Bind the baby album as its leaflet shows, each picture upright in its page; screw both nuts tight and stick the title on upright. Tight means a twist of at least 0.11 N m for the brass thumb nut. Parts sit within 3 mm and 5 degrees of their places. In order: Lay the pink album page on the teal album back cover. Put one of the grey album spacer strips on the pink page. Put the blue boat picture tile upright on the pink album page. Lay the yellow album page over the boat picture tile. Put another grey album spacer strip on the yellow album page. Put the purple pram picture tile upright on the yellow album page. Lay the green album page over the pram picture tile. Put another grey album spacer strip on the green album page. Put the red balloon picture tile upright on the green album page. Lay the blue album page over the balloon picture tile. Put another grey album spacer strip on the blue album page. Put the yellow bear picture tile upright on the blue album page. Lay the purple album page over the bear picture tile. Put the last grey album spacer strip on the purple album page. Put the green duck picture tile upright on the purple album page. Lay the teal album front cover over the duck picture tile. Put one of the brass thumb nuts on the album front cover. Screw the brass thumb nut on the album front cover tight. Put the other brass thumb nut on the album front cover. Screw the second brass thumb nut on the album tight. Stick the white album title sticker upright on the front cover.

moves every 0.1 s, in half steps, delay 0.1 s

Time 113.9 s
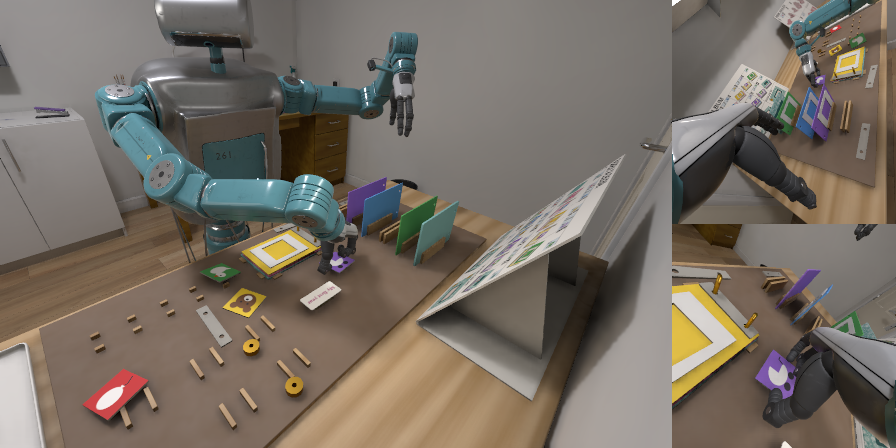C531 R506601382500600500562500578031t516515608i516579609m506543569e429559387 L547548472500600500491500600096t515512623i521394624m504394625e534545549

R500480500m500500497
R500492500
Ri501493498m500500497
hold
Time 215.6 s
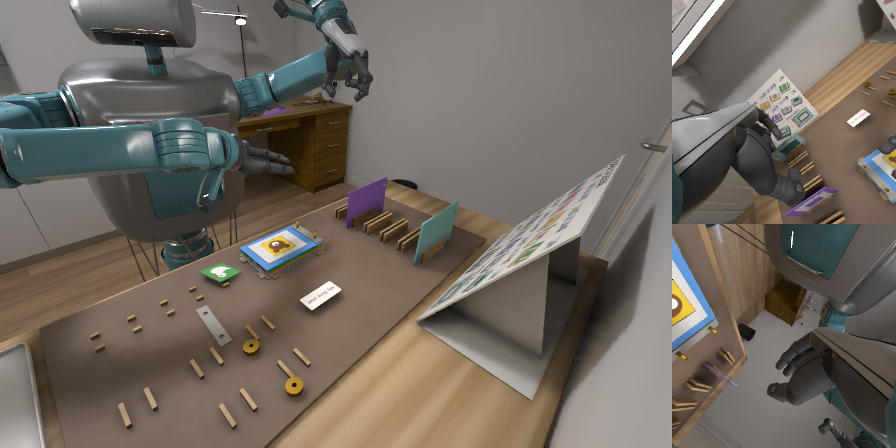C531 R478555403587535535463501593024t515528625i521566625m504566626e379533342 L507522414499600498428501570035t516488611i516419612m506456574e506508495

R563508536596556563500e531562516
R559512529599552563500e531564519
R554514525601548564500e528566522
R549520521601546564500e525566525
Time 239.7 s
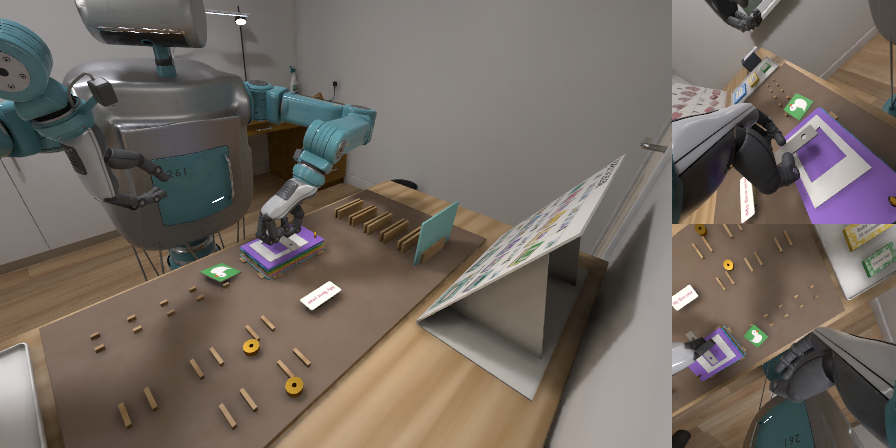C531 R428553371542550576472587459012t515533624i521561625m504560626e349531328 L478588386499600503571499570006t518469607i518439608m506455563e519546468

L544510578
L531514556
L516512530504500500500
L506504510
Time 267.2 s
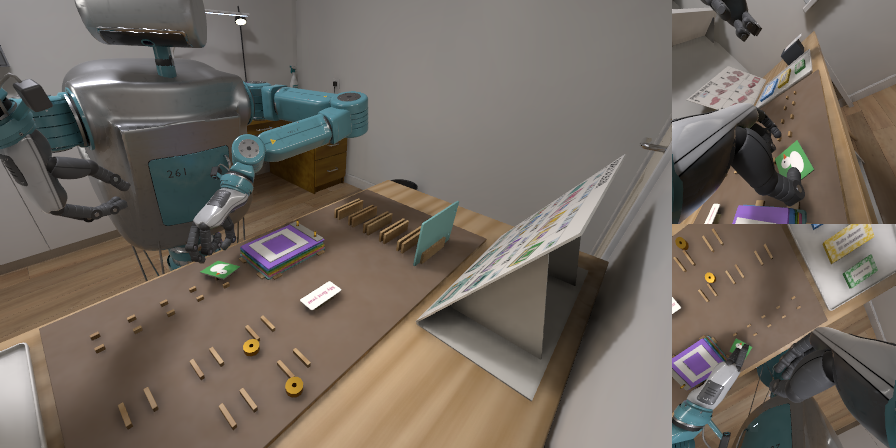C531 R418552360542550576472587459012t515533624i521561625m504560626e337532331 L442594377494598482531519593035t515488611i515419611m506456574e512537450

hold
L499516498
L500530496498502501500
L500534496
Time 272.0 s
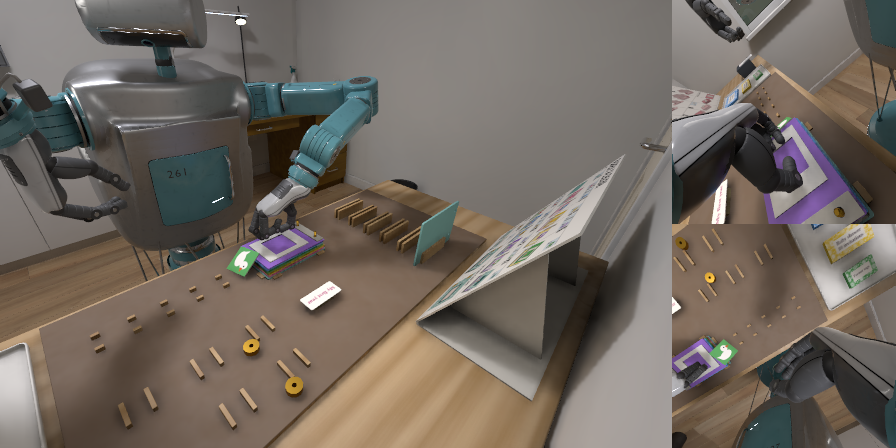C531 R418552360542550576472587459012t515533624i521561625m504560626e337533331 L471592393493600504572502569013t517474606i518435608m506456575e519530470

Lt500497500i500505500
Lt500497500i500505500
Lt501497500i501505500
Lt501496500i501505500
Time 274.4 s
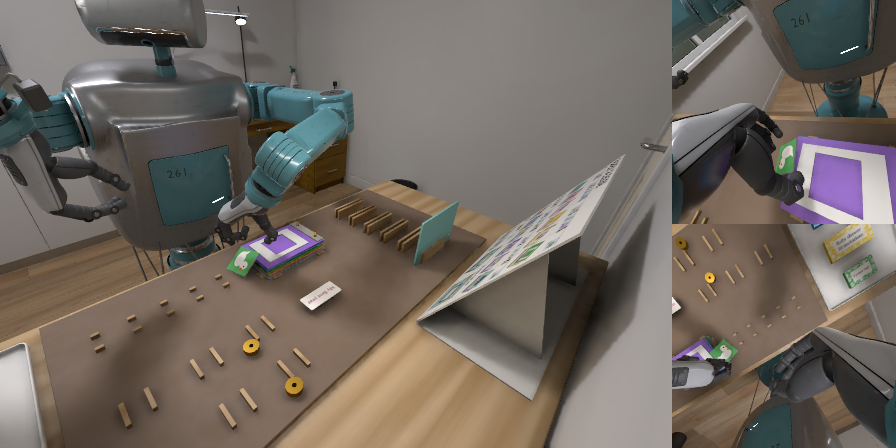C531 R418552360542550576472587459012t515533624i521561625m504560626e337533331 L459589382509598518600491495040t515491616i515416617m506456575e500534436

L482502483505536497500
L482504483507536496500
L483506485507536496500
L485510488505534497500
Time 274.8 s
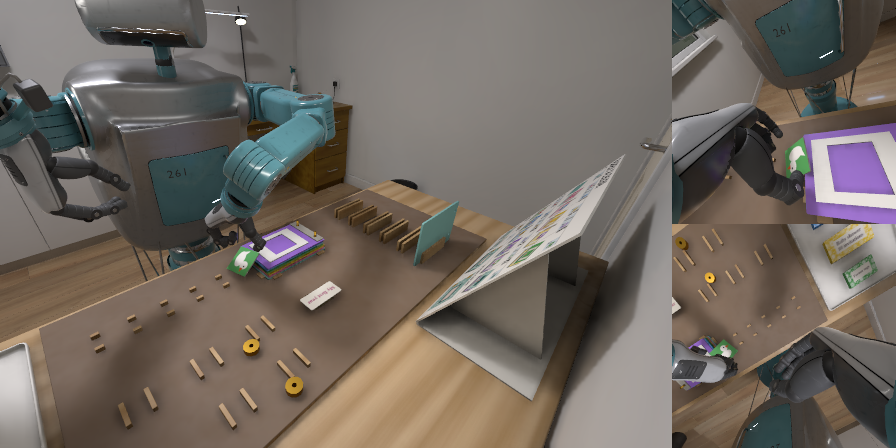C531 R418552360542550576472587459012t515533624i521561625m504560626e337533331 L456589378516597518595490469039t515491616i515416617m506456575e488535426

L490512492504532495500
L494512494504526495500
L498510497503518498500
hold
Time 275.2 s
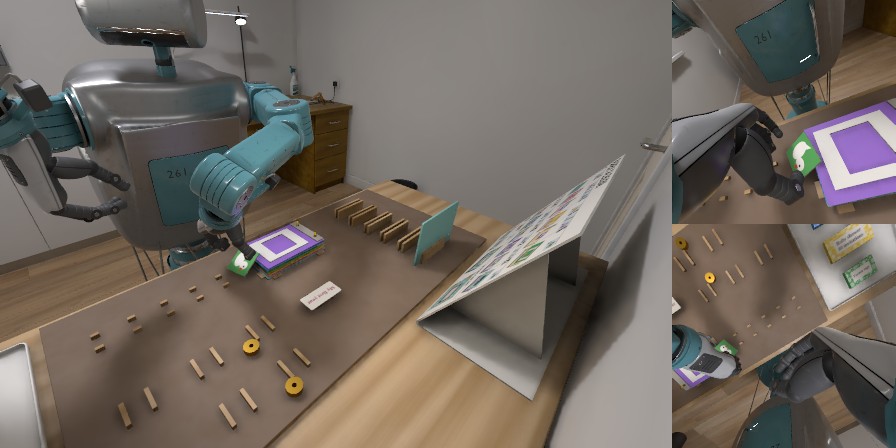C531 R418552360542550576472587459012t515533624i521561625m504560626e337533331 L454592376523596517585489448039t515491616i515416617m506456575e477537419

hold
hold
hold
L501514502
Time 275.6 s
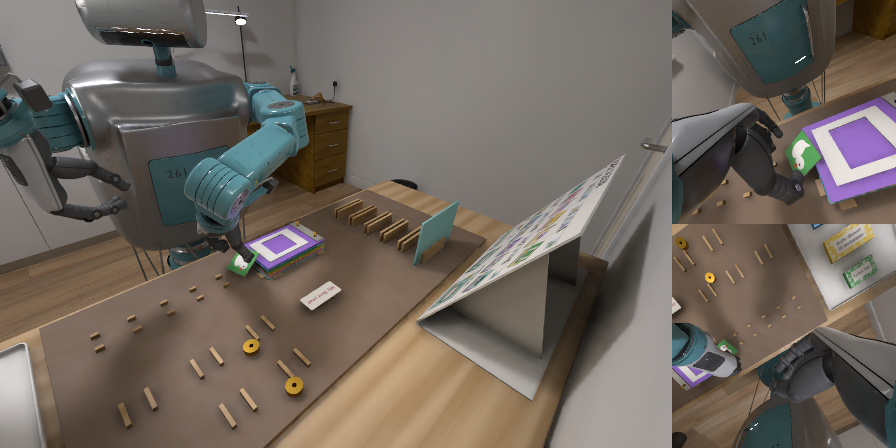C531 R418552360542550576472587459012t515533624i521561625m504560626e337533331 L454592376524596517583489445039t515491616i515416617m506456575e476538419

L505528504499500498500
L506532506
L506526506
L505520504e507520503
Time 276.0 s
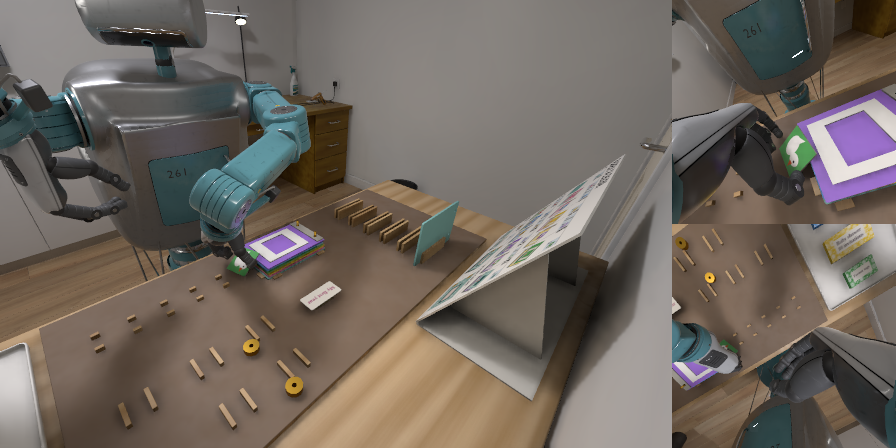C531 R418553360542550576472587459012t515533624i521561625m504560626e337533331 L455597377524596517583488445039t515491616i515416617m506456575e477540419

L504516502e504520502
L503510501
hold
hold
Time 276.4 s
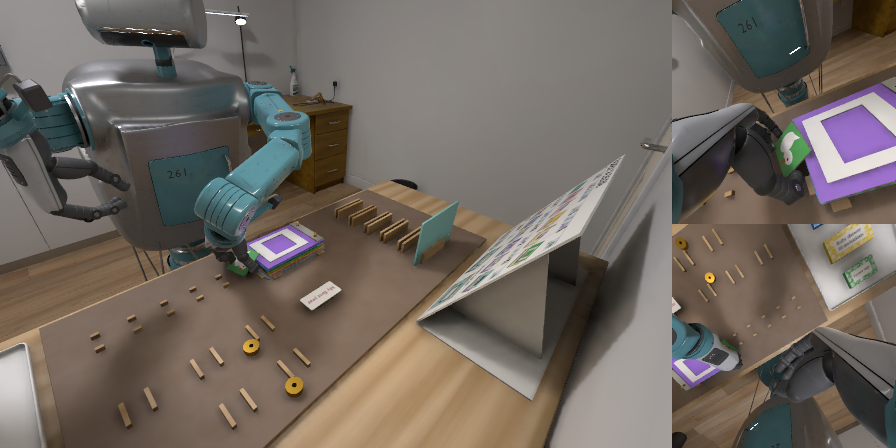C531 R418552360542550576472587459012t515533624i521561625m504560626e337533331 L456600377524596517583488445039t515491616i515416617m506456575e478543420

hold
Lt500497495i500504494
Lt500495493i500505493
Lt500495493i500504493
Lt500499500i500500501
Lt500499503i500503502m500500498
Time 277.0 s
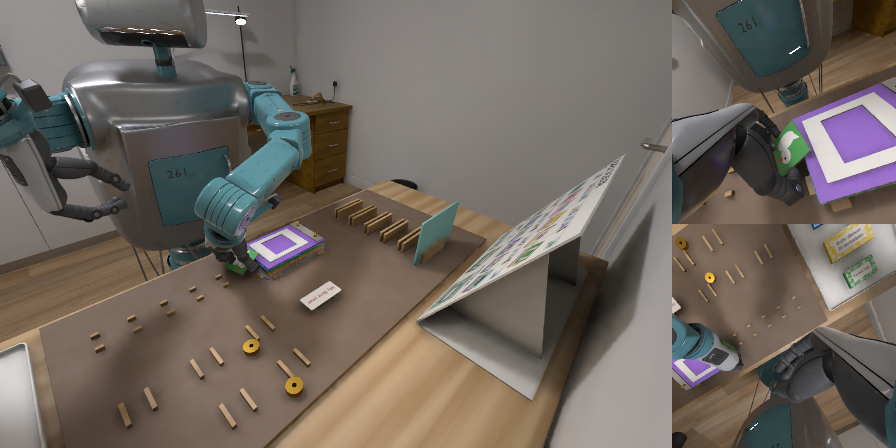C531 R418552360542550576472587459012t515533624i521561625m504560626e337533331 L456600377524596517583488445034t515487610i515419610m506456575e478543420

Lt500496503i501506502m500500497
Lt500494501i501508499
Lt500493499m500500497
Lm500500497
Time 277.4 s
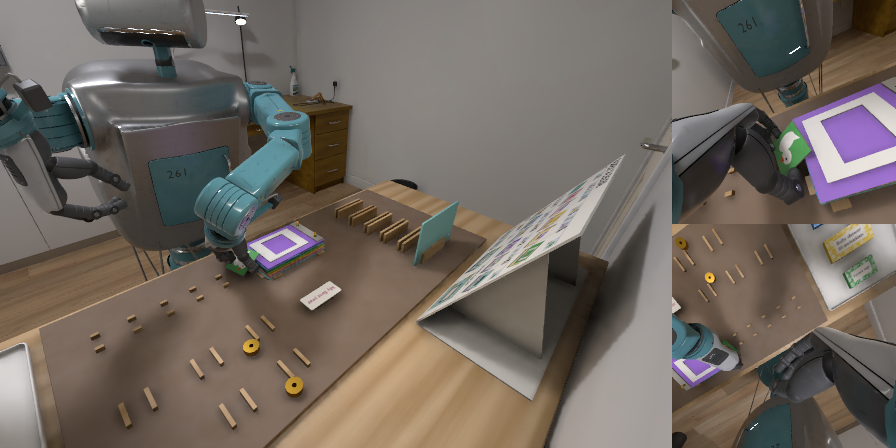C531 R418552360542550576472587459012t515533624i521561625m504560626e337533331 L456600377524596517583488445034t515487613i515420612m506456572e478543420

Lm500500497
L500498500m500500497
L500492500t501494499m500500497
L500486500
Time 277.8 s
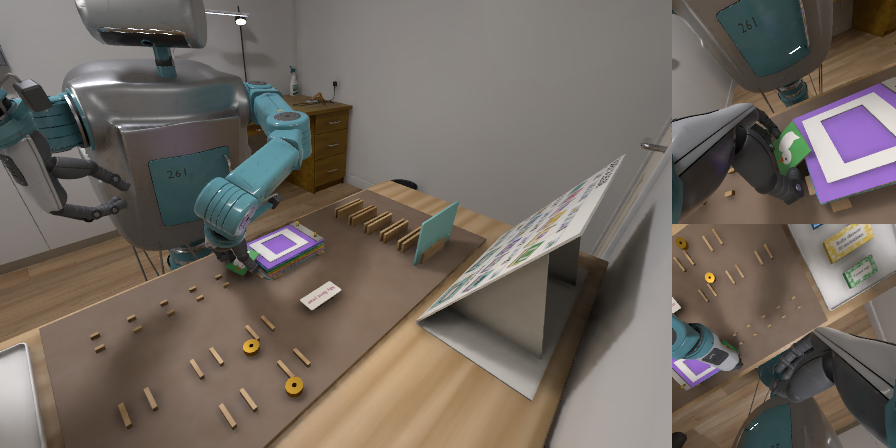C531 R418552360542550576472587459012t515533624i521561625m504560626e337533331 L456600377524596517583488445033t515487612i515421612m506456569e478543420

L500484500m500500497
L500480500
L500476500m500500497
L500474500
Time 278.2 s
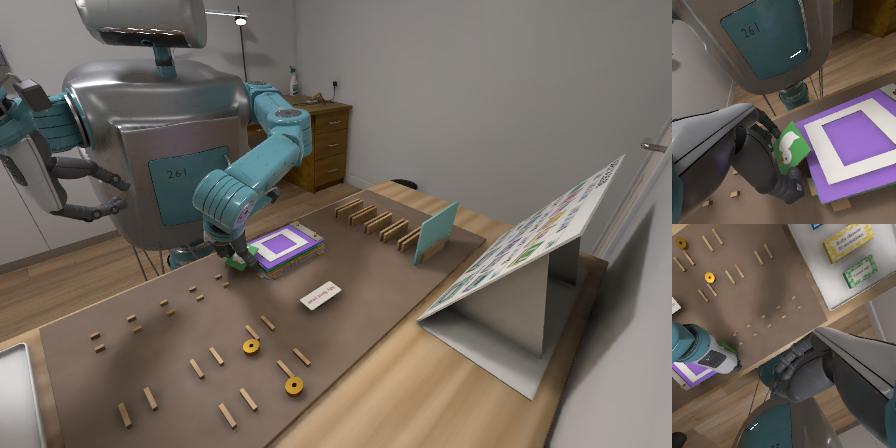C531 R418552360542550576472587459012t515533624i521561625m504560626e337533331 L455597377524596516583488445033t515487612i515421612m506456565e478542420

L500484500
Lm500499499
hold
hold
L505494504494504506500
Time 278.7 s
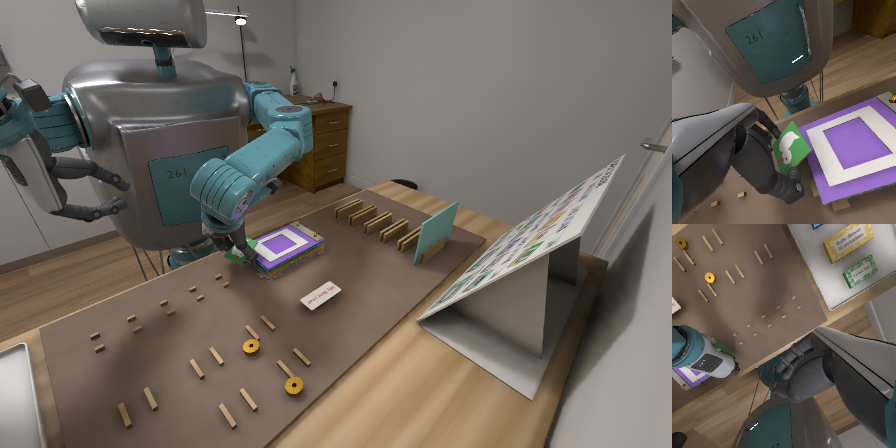C531 R418552360542550576472587459012t515533624i521561625m504560626e337533331 L456593377524596517583488445034t516487612i515421612m506455563e478540420

L510488508487506513500
L520484513482506521500
L526484519480508524500
L528486522478510525500
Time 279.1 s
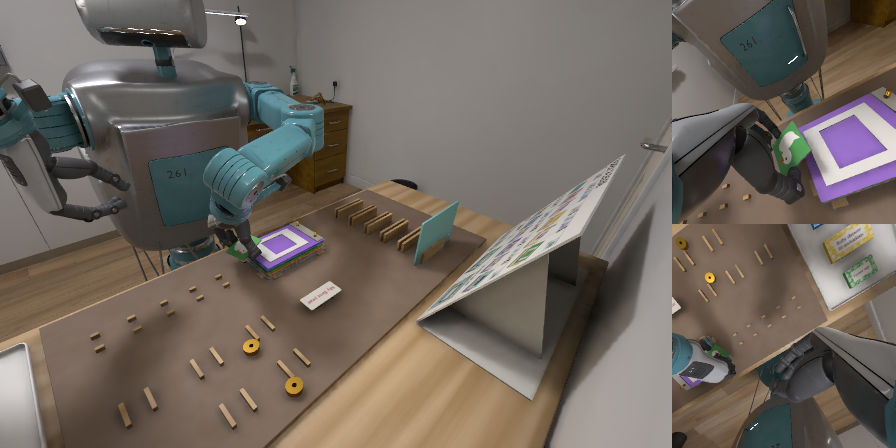C531 R418552360542550576472587459012t515533624i521561625m504560626e337533331 L457591379517598508581491443034t516487612i515421612m506455563e487540424

L531488523478510525500e566506556
L534490524478508525500e562508558
L534494524476508527500e556516559
L532498525476510527500
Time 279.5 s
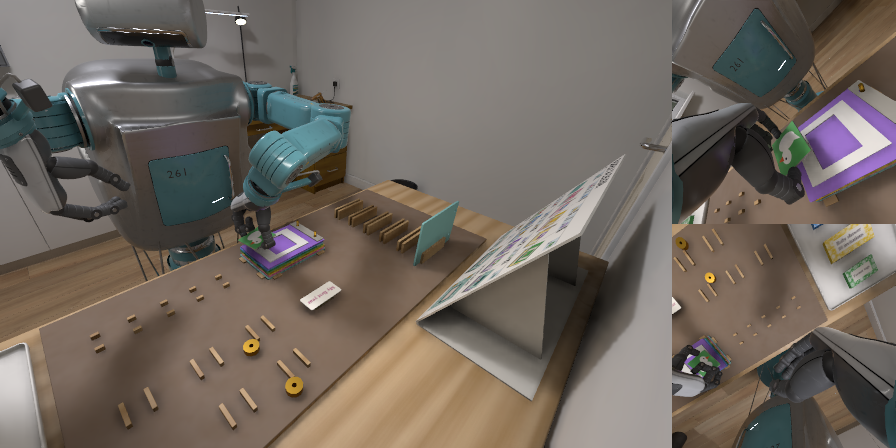C531 R418553360542550576472587459012t515533624i521561625m504560626e337533331 L463588383498599490579495438034t516487612i515421612m506455563e501541436

L532500525478510525500
L530506521478510525500
L528512518480508524500
L520516513484506520500
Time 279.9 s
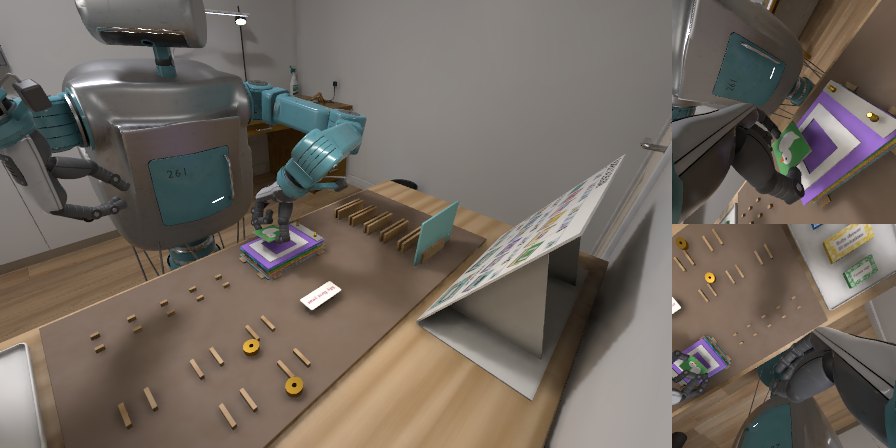C531 R418552360542550576472587459012t515533624i521561625m504560626e337533331 L469588387478594474575498433034t516487612i515421612m506455563e510547449

L513514509488506515500
L505508504
L501504502
L500502500500500500500
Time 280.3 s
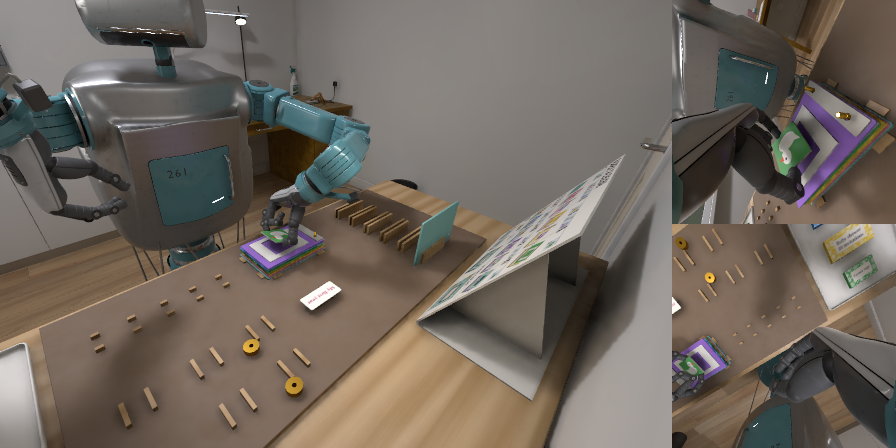C531 R418552360542550576472587459012t515533624i521561625m504560626e337533331 L472591389467588466572500431034t516487612i515421612m506455563e512552454

hold
hold
L500506500
L497514499501500497500
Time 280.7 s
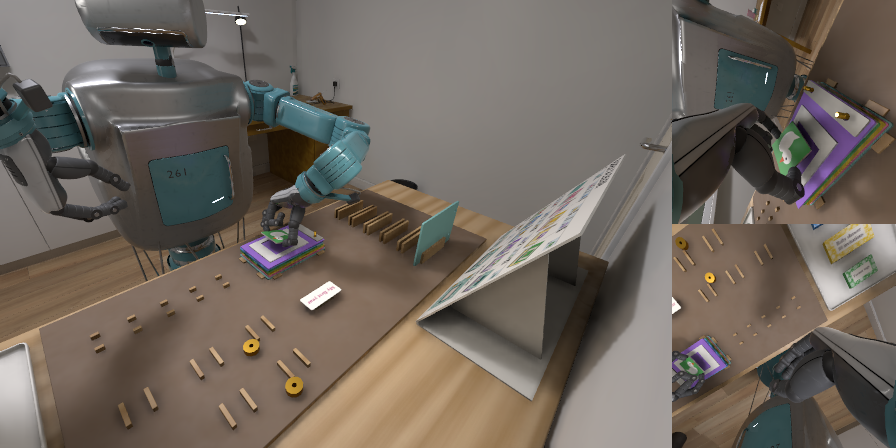C531 R418552360542550576472587459012t515533624i521561625m504560626e337533331 L472591389467588466572500431034t516487612i515421612m506455563e512552454

L497516499
L500514500
L501508502
L501504502
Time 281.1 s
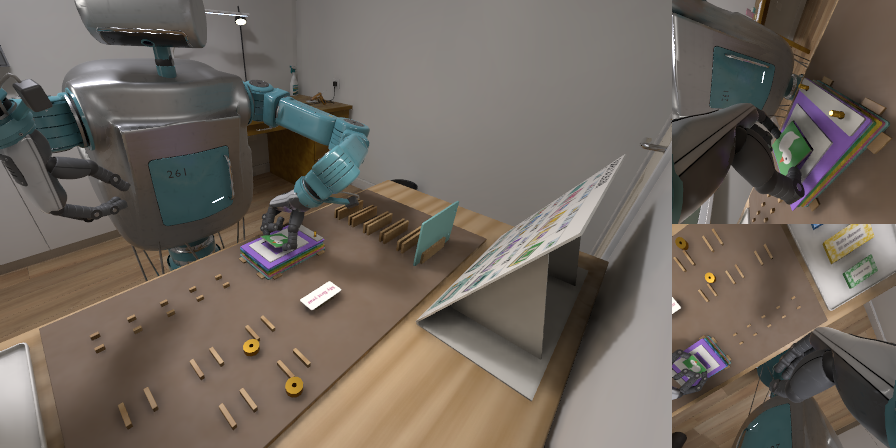C531 R418552360542550576472587459012t515533624i521561625m504560626e337533331 L471594389468589466572500430034t516487612i515421612m506455563e512553454

L501502502
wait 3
L501502502
hold
hold
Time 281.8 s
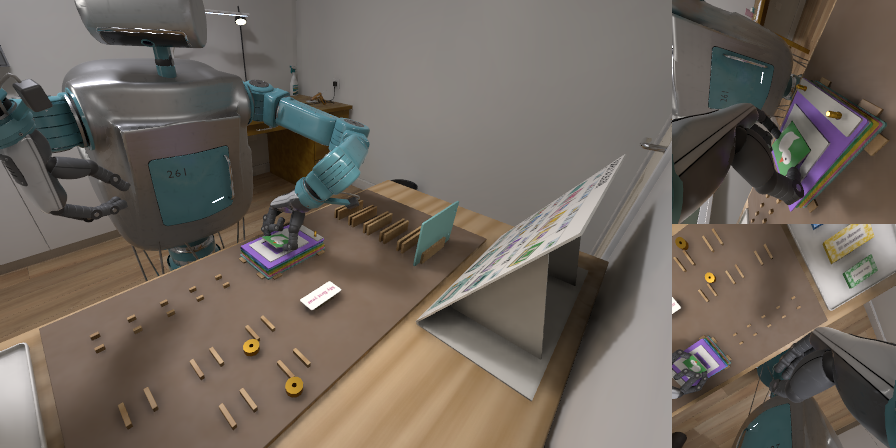C531 R418552360542550576472587459012t515533624i521561625m504560626e337533331 L472594390468589466572499430034t515487612i515421612m506455563e512553455

hold
L500500500t501496500i501504499
Lt500499500i500501500
L501498502t500501501i500499501
L501496502t500502503i500499503
L500488500500498500500t500502503i500499503e503486498
L499480498
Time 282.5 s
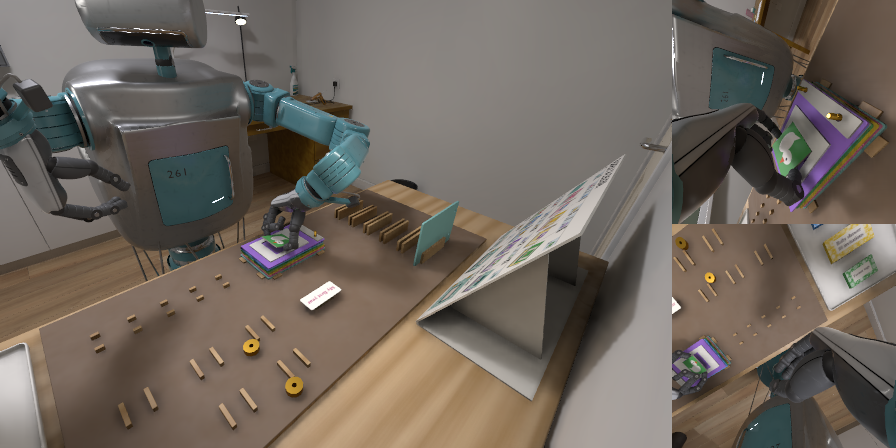C531 R418552360542550576472587459012t515533624i521561625m504560626e337533331 L472594390468589466572500431037t514489614i515419614m506455563e512553455

L500466500500500500500t500500501i500500501
L500456500i500499501m500501504
L500454500t500501500m500502507
L500462500i500498500m500502508
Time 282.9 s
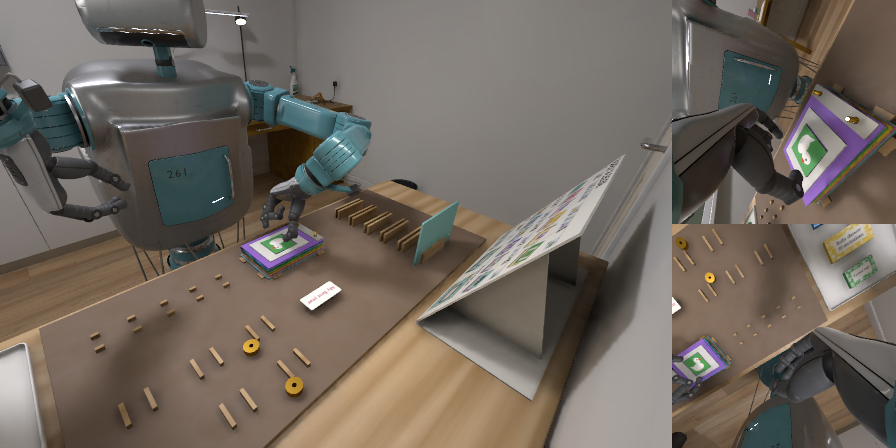C531 R418552360542550576472587459012t515533624i521561625m504560626e337533331 L472586390468589466572499431037t515489615i515418616m506456565e513549455

L500478500m500500506
Lm500499505
hold
hold
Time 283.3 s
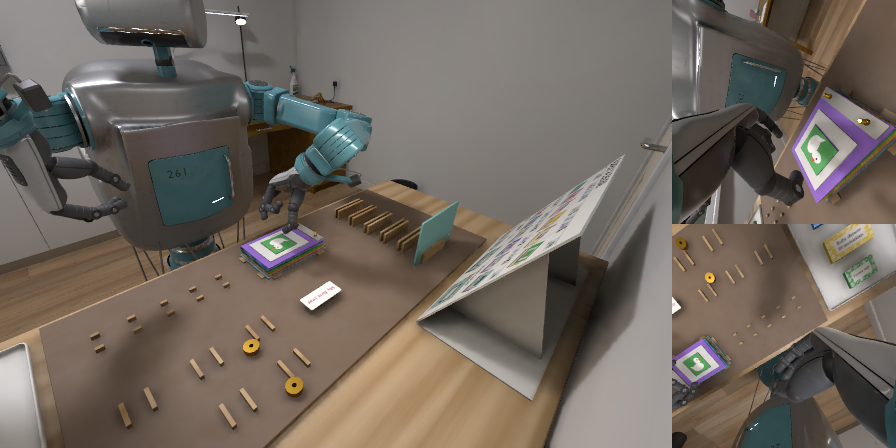C531 R418552360542550576472587459012t515533624i521561625m504560626e337533331 L472582390468589466572500431039t515490615i515416616m506457573e513547454

hold
Lt500497496i500503496
L500500500t501492492i501508492
Lt502488492i502511493
Lt502489495i502510496
Lt501492498i501509499
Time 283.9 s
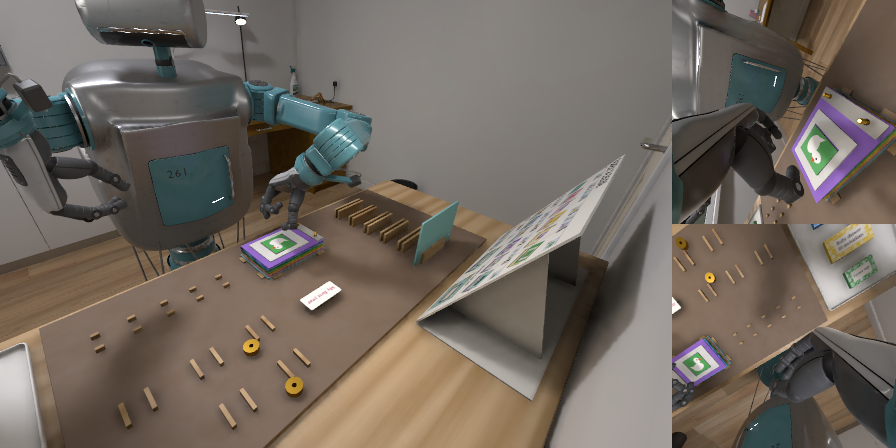C531 R418552360542550576472587459012t515533624i521561625m504560626e337533331 L472582390468589466572500431028t515483609i516424609m506456574e513547454

Lt501491499i501511499
Li501511500
Lt501494500i501505500
Lt501494500i501504500
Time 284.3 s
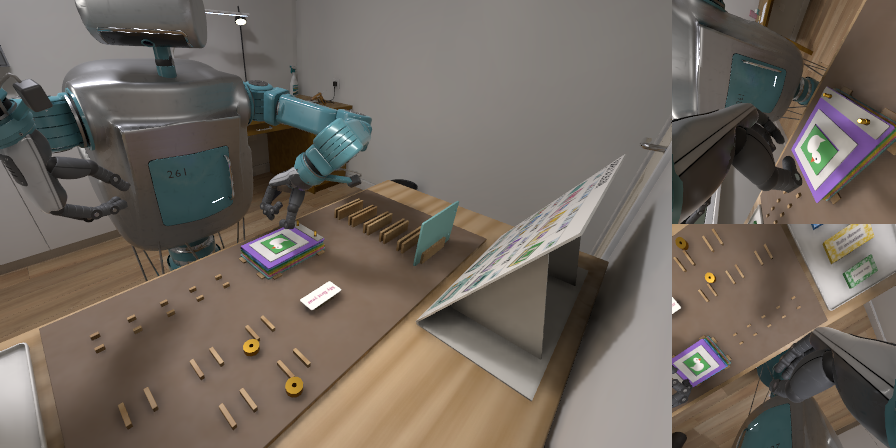C531 R418552360542550576472587459012t515533624i521561625m504560626e337533331 L472582390468589466572500431011t517473606i518436608m506456574e513547454

Lt500499500i500502499
Lt500500498i501508497m500500498
Lt500501500i500501500m500500501
Lt500499500i500501500m500500501
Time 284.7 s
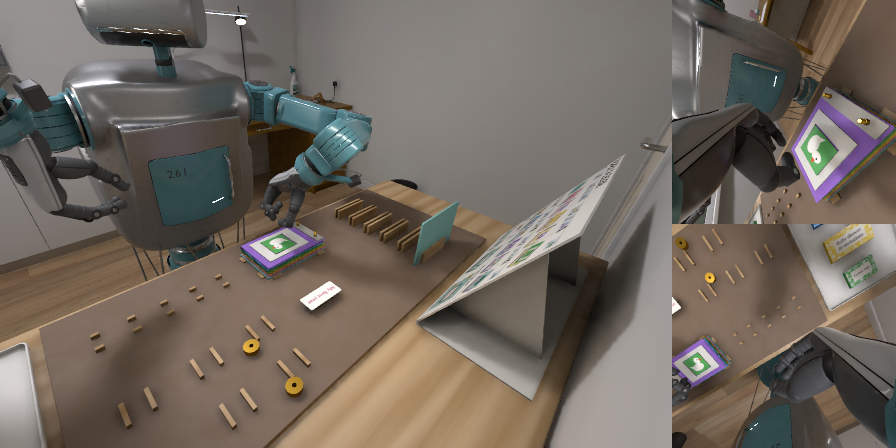C531 R418552360542550576472587459012t515533624i521561625m504560626e337533331 L472582390468589466572500431005t517469606i518441607m506456574e513547454

Lt501494498i501504498m500500499
L499502498502500499500t500499500i500499500m500500501
L495506496507500493500t500498500i500501500m499500500
L489514490513500487500i499496502m500500501
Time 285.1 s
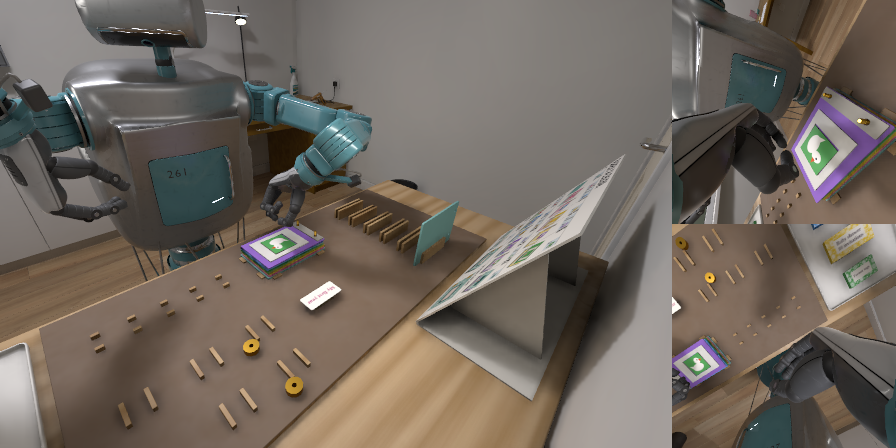C531 R418552360542550576472587459012t515533624i521561625m504560626e337533331 L472582390469589467572500431000t518465605i519444606m506456573e513547454

L486522485519500481500
L484526482523500476500e467480443
L481528481526502474500
L479530482526502474500
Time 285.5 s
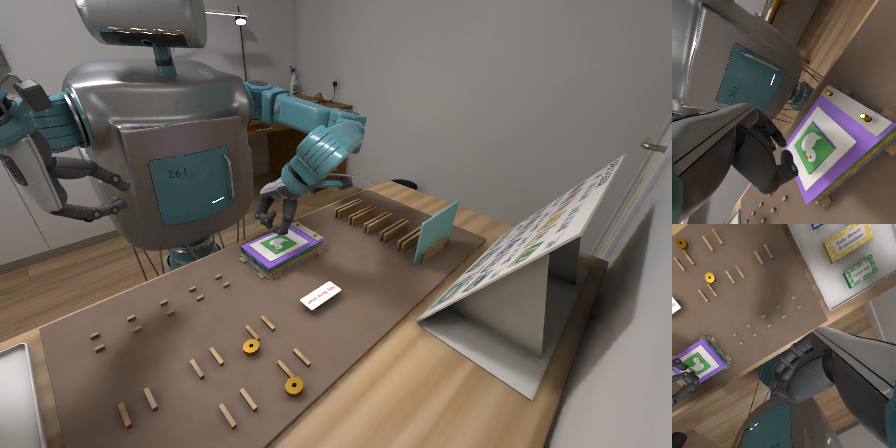C531 R418553360542550576472587459012t515533624i521561625m504560626e337533331 L470587387480596479572500431002t518465606i518441608m506456574e508545445

L482528483523500476500
L486526485521500480500
L489524490513500487500
L495522496505500492500
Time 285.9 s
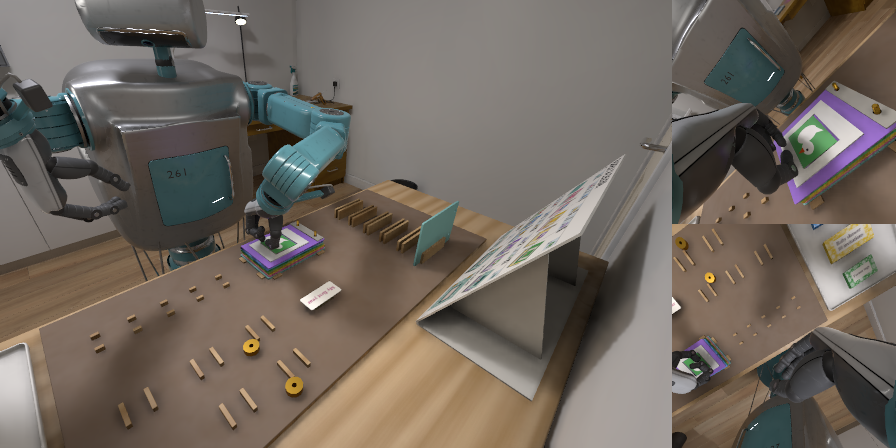C531 R418552360542550576472587459012t515533624i521561625m504560626e337533331 L467593384497600497572501430002t518465606i518441608m506456574e498544433

L501514502501500497500
L506506506
L507500507500500500500
L507500507
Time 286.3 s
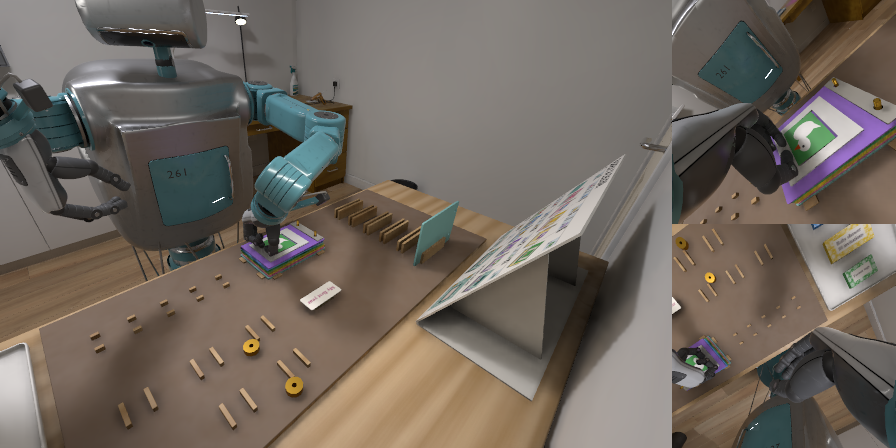C531 R418552360542550576472587459012t515533624i521561625m504560626e337533331 L467596385500600500572500430002t518465606i518441608m506456574e497545432

L507498507
L508494505
L504478502
L500462500e502474499
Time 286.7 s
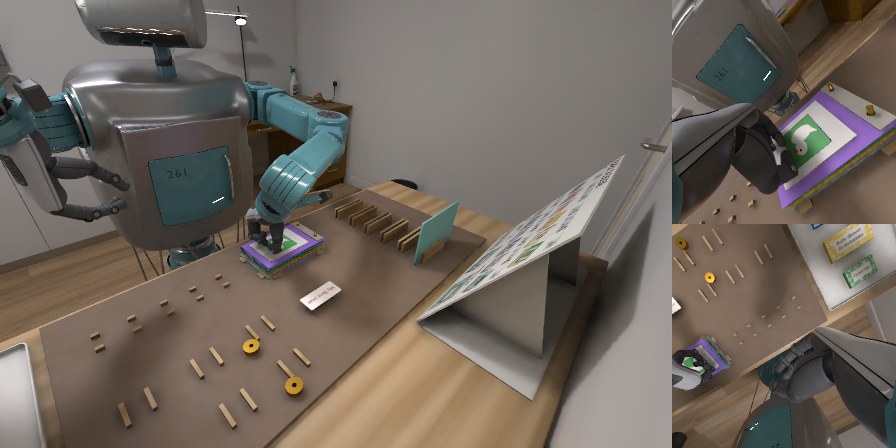C531 R418552360542550576472587459012t515533624i521561625m504560626e337533331 L468596386500600500572500430002t518465606i518441608m506456574e498545434

L497452499e501466497
L496450498e498464497
L499468498e498476497
hold
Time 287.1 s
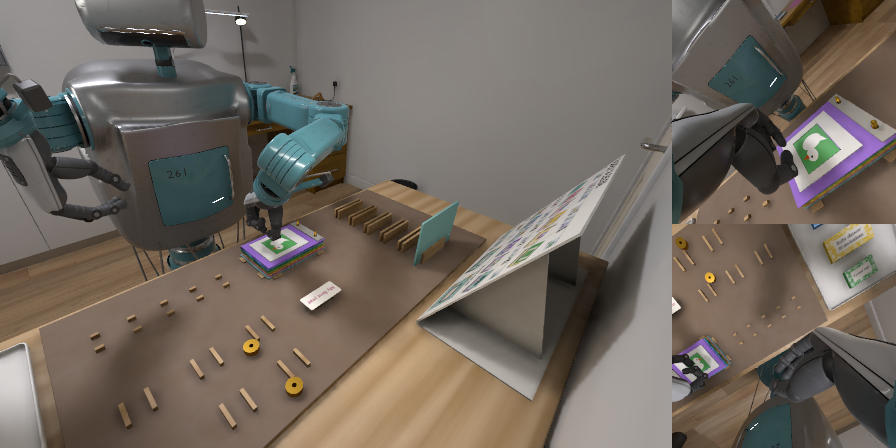C531 R418553360542550576472587459012t515533624i521561625m504560626e337533331 L468586386500600500572500430002t518465606i518441608m506456574e498538433

hold
hold
R510502501496498493500t500494500i500506500m500506499 L501476506500492500500
R523504502490494485500 L504450514500484500500
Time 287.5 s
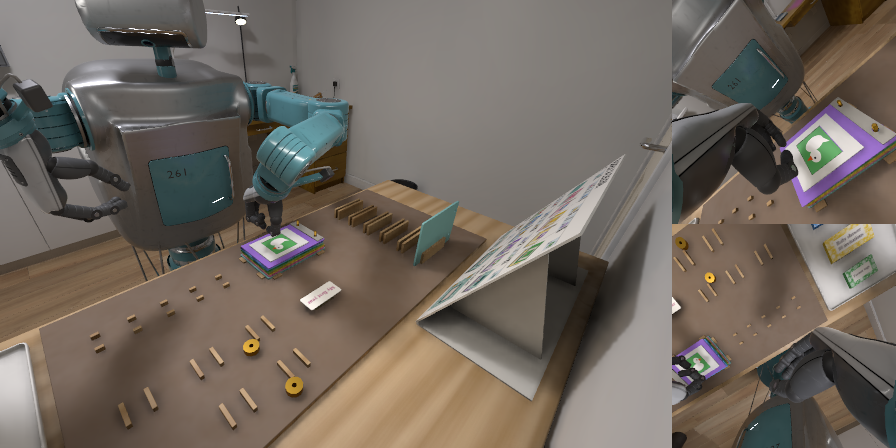C531 R418553360542550576472587458012t515533624i521561625m504561626e337533331 L468584386500600500572500431002t518465606i518441608m506456574e498537433

R545508505486492478500m500505500 L509432530500476500500
R568512507483490473500 L513426544500470500500e547464556
R585518508481490469500 L518432555501466502500e552462571
R595520509483490468500 L519442561501464502500
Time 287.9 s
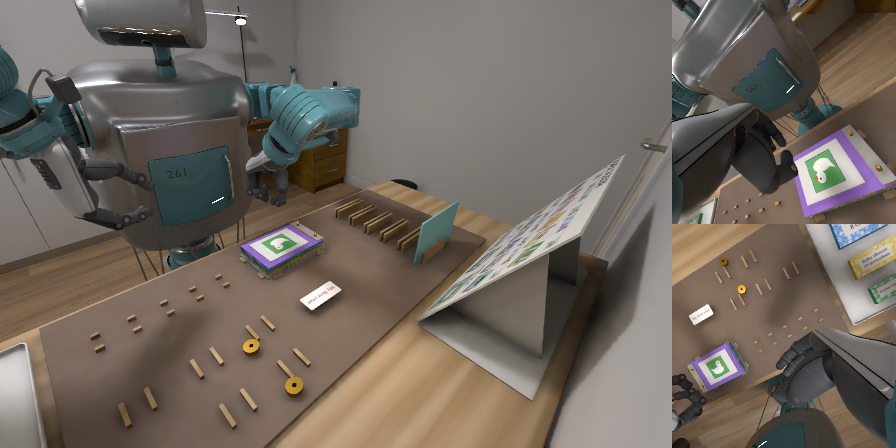C531 R429555361546550573490585448023t515528624i521566625m504566625e341534330 L470570393501600500584499446002t518465606i518441608m506456574e505531441

R601520510484492470500 L520450565501464502500
R604520508482492471500 L520454565501466502500
R605520510482492471500 L520460565501466502500
R603520511484492470500e569516497 L519464564500464500500
